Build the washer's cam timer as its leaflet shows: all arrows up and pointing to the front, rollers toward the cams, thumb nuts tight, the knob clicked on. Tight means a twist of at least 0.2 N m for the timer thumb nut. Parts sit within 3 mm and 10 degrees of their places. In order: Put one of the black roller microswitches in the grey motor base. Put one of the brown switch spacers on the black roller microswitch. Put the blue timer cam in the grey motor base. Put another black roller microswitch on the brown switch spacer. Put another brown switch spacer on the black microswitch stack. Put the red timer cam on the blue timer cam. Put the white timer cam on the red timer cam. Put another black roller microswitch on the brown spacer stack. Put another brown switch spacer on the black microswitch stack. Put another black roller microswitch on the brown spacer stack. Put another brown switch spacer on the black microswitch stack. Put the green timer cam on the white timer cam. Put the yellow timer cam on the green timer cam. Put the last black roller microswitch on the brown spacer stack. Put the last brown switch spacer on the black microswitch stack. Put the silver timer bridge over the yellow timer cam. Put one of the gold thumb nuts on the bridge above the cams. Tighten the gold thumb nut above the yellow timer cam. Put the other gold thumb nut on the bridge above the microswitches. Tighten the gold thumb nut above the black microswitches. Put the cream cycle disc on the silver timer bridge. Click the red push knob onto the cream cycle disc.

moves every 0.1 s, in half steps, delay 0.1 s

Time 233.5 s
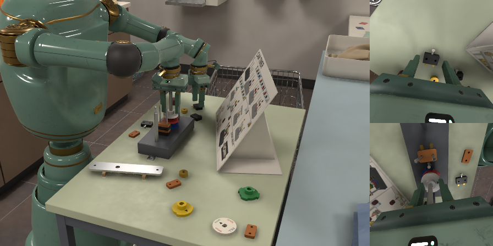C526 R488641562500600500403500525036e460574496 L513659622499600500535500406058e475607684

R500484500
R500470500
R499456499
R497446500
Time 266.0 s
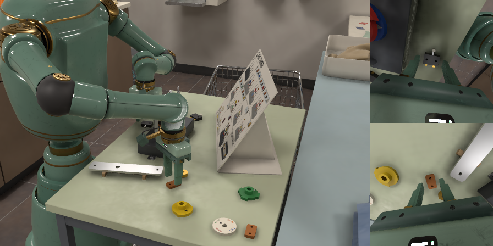C526 R492659487500600500445500583040e429582457 L465660582500600500403500525056e479623651

L500508500
L499508499
L497508500
hold
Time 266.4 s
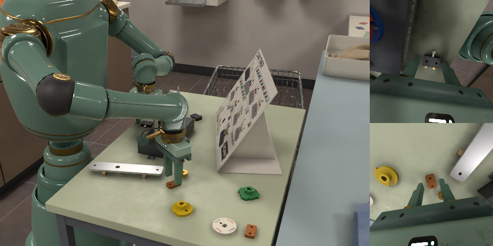C526 R492659487500600500445500583040e429582457 L465662582500600500403500525056e478625651

L501502501
L501502501
hold
hold
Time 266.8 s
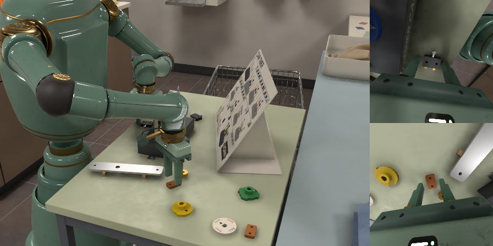C526 R492659487500600500445500583040e429582457 L465663582500600500403500525056e477625651

hold
L500500500500500500472
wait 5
L497498500
L497496500
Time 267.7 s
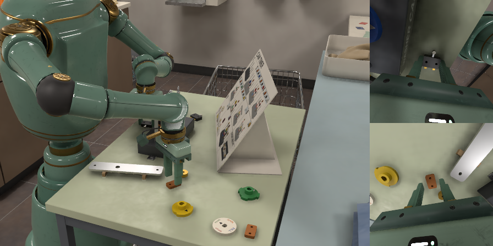C526 R492659487500600500445500583040e429582457 L465663582500600500403500525040e477626651

L500494500
L500492500
L500490500
L500488500
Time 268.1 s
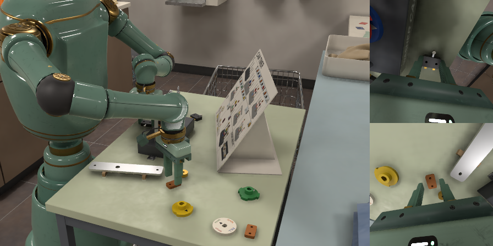C526 R492659487500600500445500583040e429582457 L465662582500600500403500525040e478625651

L500484500500498500500
L500482500500494500500
L500480500500488500500
L497478500500484500500
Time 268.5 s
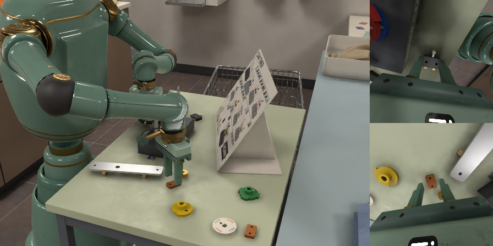C526 R492659487500600500445500583040e429582457 L465659582500600500403500522040e480622650

L497476500500478500500
L500472500500474500500
L501468501500470500500e521470494
L500468503500466500500e521468494
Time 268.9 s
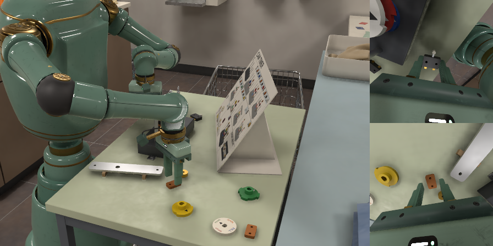C526 R492659487500600500445500583040e429582457 L465654582501600500400501507040e485616649

L499468501501464501500e523464495
L500468500501462501500
L500466500500462500500
L499466499500462500500
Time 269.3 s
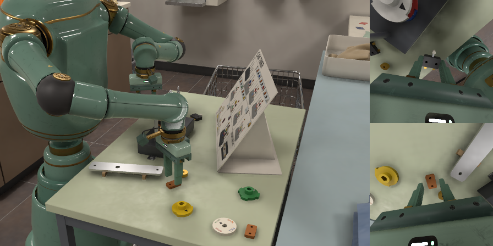C526 R492659487500600500445500583040e429582457 L465647582500600501402500480040e489609648

L499466499500462500500
L500466497500464500500
L500464494500464500500
L500464494500462500500
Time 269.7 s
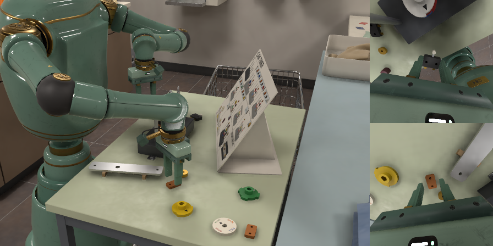C526 R492659487500600500445500583040e429582457 L465640582500600501412501453040e494599646

L500466494500462500500e512462489
L500468492500464500500
L500468489500464500500
L501468486501462501500
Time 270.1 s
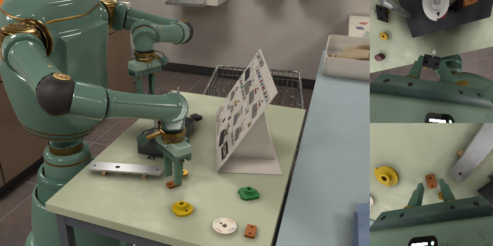C526 R492659487500600500445500583040e429582457 L466633580500600501429501430040e497590644

L501472480500462500500
L501474477500464500500
L502478476499464501500
L503482473499462501500
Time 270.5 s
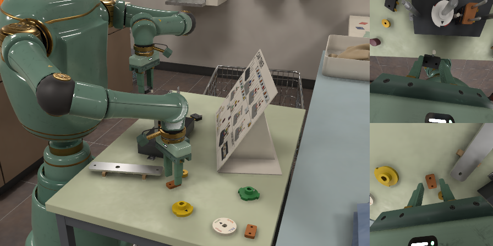C526 R492659487500600500445500583040e429582457 L466626576500600501451501413040e499581639

L503486470500462500500
L503488470500462500500e500480470
L504490469499462499500e500484473
L507492469499464499500e500482473
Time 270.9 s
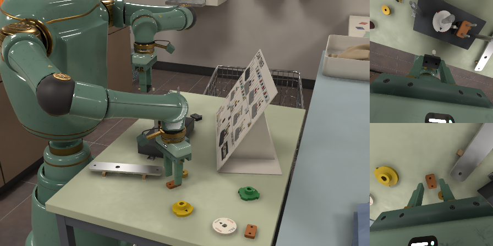C526 R492659487500600500445500583040e429582457 L467623570499600501478501402040e499575634

L508492468500464500500e498482474
L510492469500462500500e497482476
L511492471499462499500
L514492471499464499500
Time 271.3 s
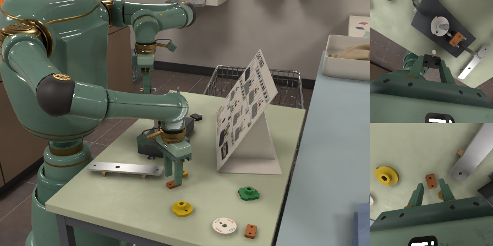C526 R492659487500600500445500584040e429582457 L469622563499600501506501400040e499571628

L515494472500464500500
L518496472500462500500
L520498474499462501500
L521498475499462499500
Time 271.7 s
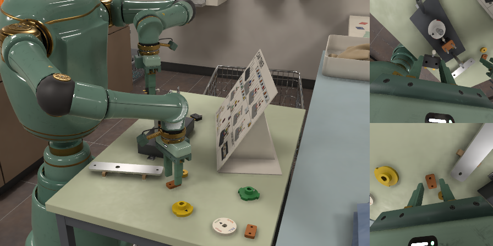C526 R492659487500600500445500583040e429583457 L472621557499600501534501406040e498567624

L524500478499464499500
L523500481500464500500
L522502483500462500500
L518504484499462499500
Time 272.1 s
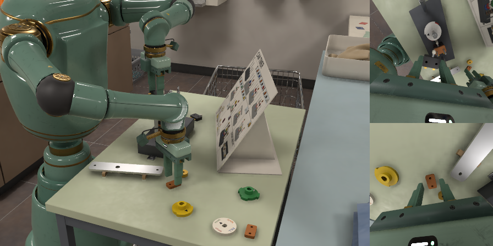C526 R492659487500600500445500583040e429583457 L477621552499600500559501419040e497565621

L516506485499462499500
L515508489500462500500e498502491
L512510492500466500500
L506512495500468500500
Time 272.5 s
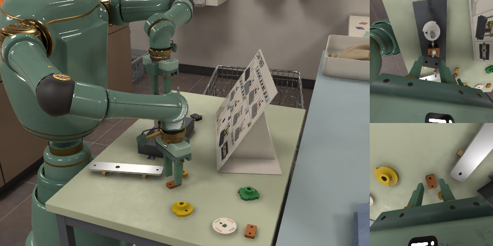C526 R492659487500600500445500584040e429582457 L481622548499600500580501440040e496563619

L502512496500472500500
L501510499500476500500
L500508500500482500500
L500506500499486499500
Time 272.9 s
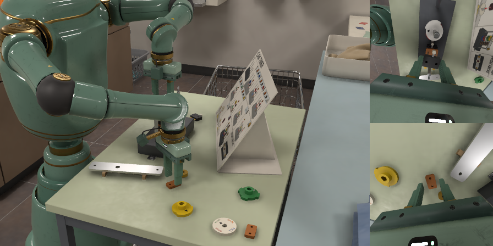C526 R492659487500600500445500583040e429582457 L482625547499600500591501458040e496563618

L500504500499492499500
L499502501500496500500
hold
hold
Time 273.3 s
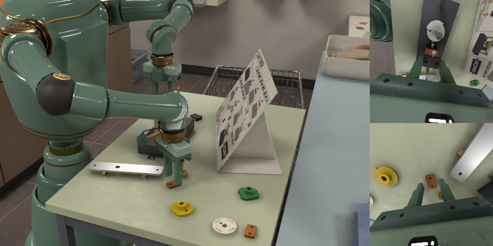C526 R492659487500600500445500583040e429582457 L482626547500600500594500465040e496563618

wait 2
L499500499
L499502499500498500500
L500504500
L500504500
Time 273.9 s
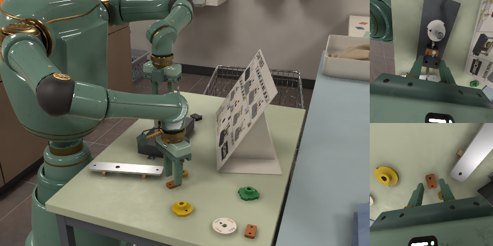C526 R492659487500600500445500583040e429582457 L482627547500600500594500466040e496564618

L500504500
L499506501
L499508501
L499508501
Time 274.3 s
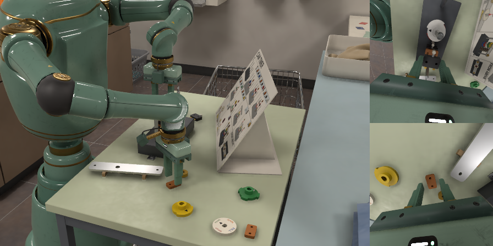C526 R492659487500600500445500583040e429582457 L482628547499600500594501466040e496564617

L499508501
L497508500
L500508500
L500508500
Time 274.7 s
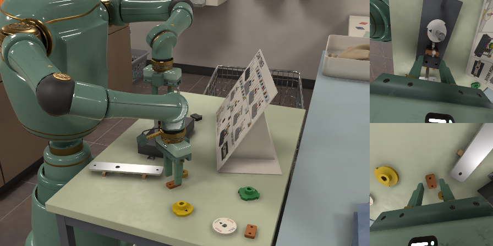C526 R492659487500600500445500583040e429582457 L482630547500600500594500466040e496566617

L499510501
L497510500
L499510499
L500510500
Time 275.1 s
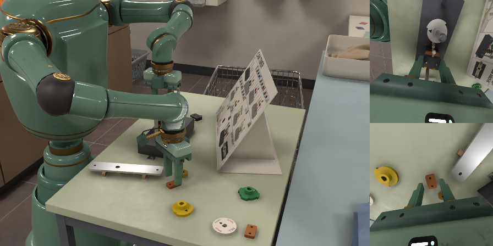C526 R492659487500600500445500583040e429582457 L482632547499600500594501466040e496567617

L499510501
L499508501
L499508501
L500510500
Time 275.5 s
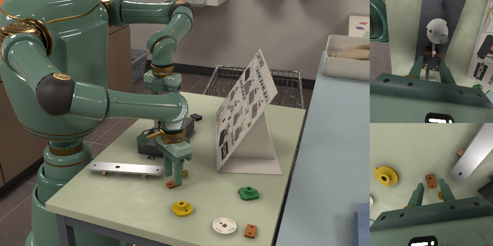C526 R492659487500600500445500583040e429582457 L482635547499600500594501466040e496569617

L499512499
L499510499
L499506499
L500504500
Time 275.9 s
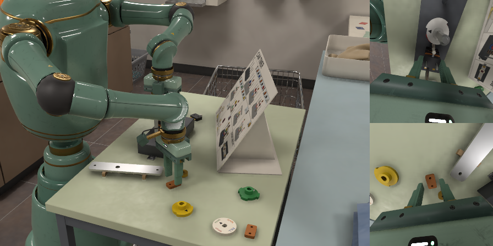C526 R492659487500600500445500583040e429582457 L482637547499600500594501466040e496571617

L497504500
hold
hold
L500500500
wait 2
L499500499500500500514
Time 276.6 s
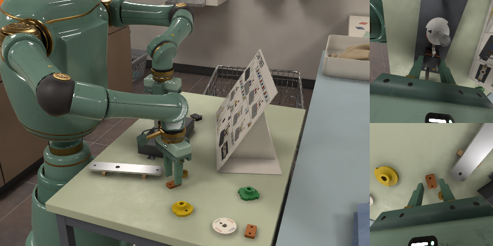C526 R492659487500600500445500583040e429582457 L482638547499600500594501466040e496571617

L497500500500500500513
hold
hold
L501492501
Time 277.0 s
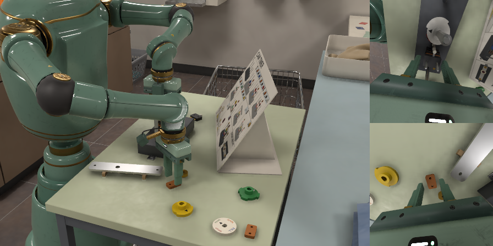C526 R492659487500600500445500584040e429582457 L482638547499600500594501466053e496571617

L501478501
L500464500
L500450500
L500440500
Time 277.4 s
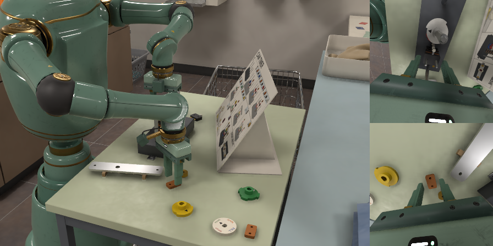C526 R492659487500600500445500583040e429582457 L482634547499600500594501466053e496568617

L500436500
L500444500
L500458500
L499472501
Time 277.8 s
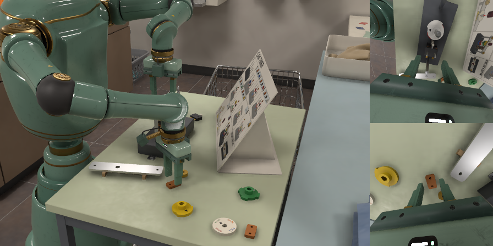C526 R492659487500600500445500583040e429582457 L482621547500600500594500466053e495560618

L500488503
hold
L500500500
hold
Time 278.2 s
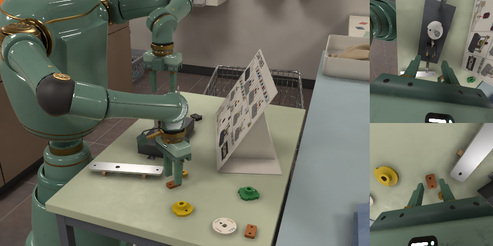C526 R492659487500600500445500583040e429582457 L483618547499600500594501466053e495557618

L500498506500502500504
L504496516500504500500
L511492530500508500500
L518488549500512500500
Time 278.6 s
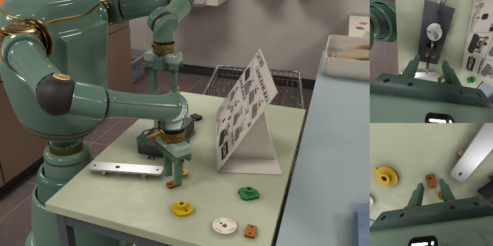C526 R492659487500600500445500583040e429582457 L483617549499600500593501463057e495557619

L525488569500514500500
L530490583500516500500
L534494591500516500500
L536500592500514500500e500520592
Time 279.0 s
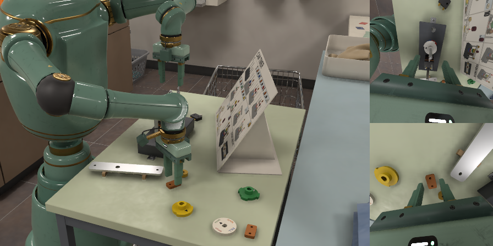C526 R492659487500600500445500583040e429582457 L489615565500600499588500453057e498557634

L537502591501514501500e496524590
L540504588501516501500
L542506587503516500500
L542502590501516499500
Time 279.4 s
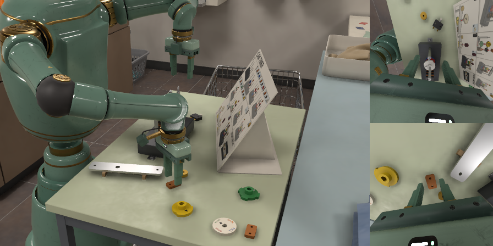C526 R492659487500600500445500584040e429583457 L498616584499600499583500444057e497562654

L537500585501514499500
L532502576501514501500
L526504561501514501500
L517502539501510499500
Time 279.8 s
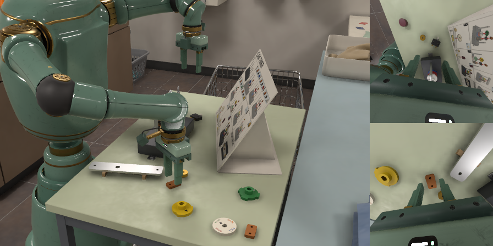C526 R492659487500600500445500583040e429583457 L506616601499600500576501435057e492566671

L508500520
L502500509
L500500503500500500500
hold
